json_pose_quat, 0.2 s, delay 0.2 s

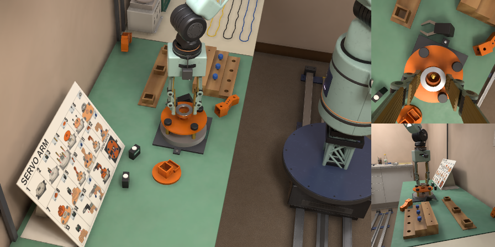R 653 499 125, 0 0 -100, -97 -26 0, 58. Base. Camera 426 1780 1339, 12 -70 -71, -98 -20 4
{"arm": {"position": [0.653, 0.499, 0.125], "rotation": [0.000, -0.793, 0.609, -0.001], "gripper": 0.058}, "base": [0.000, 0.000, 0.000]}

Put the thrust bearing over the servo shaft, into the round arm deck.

{"arm": {"position": [0.651, 0.499, 0.111], "rotation": [-0.001, -0.793, 0.609, -0.001], "gripper": 0.048}}
